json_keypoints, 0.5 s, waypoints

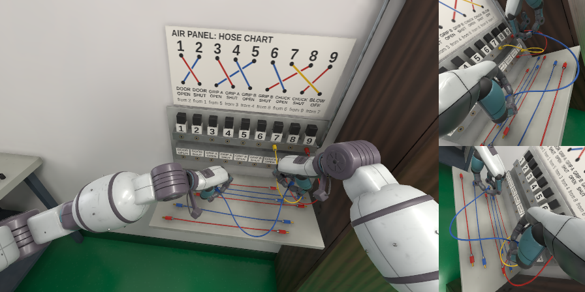R 777 -118 194, 20 -11 -97, 37 93 -3, 0, tips 24 45 133, 27 72 136, 8 56 79. L 688 96 127, 30 -3 -95, -90 32 -29, 0, tips 24 -44 133, 27 -71 136, 8 -56 79. Base. Camera 276 -102 708, 70 35 -63, 48 -88 4
{"right": {"points": [753.7, -105.0, 310.8, 773.8, -127.1, 194.2, 781.2, -108.5, 193.6], "thumb": [24.3, 45.1, 132.8], "index": [27.4, 71.8, 136.3], "middle": [8.5, 55.5, 78.9]}, "left": {"points": [652.7, 99.7, 241.2, 679.2, 99.0, 123.8, 697.2, 92.6, 129.6], "thumb": [24.3, -44.2, 132.8], "index": [27.4, -71.1, 135.6], "middle": [8.5, -55.6, 79.1]}, "base": [0.0, 0.0, 0.000]}

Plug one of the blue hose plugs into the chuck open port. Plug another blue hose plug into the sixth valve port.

{"right": {"points": [748.3, -17.7, 396.5, 779.0, -42.1, 282.6, 775.9, -22.6, 279.4], "thumb": [25.3, 54.0, 128.7], "index": [29.0, 61.9, 131.2], "middle": [8.5, 55.5, 79.7]}, "left": {"points": [698.3, 47.5, 233.9, 741.4, 8.1, 128.6, 751.9, -4.9, 139.7], "thumb": [25.2, -52.9, 128.9], "index": [29.0, -62.1, 130.5], "middle": [8.4, -55.6, 79.0]}}
